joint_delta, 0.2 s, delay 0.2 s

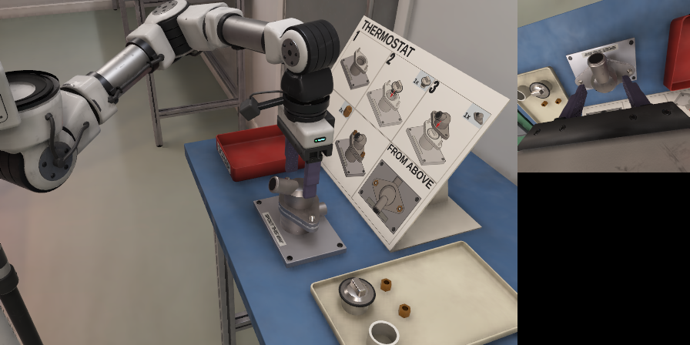R joints -32 104 74 114 71 99 106, 612 -197 114, 0 0 -100, 21 98 0, 65. Torso joints 559. Camera 231 -688 568, 42 69 -58, 86 -52 0

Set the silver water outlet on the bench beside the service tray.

R499492511508511492498497
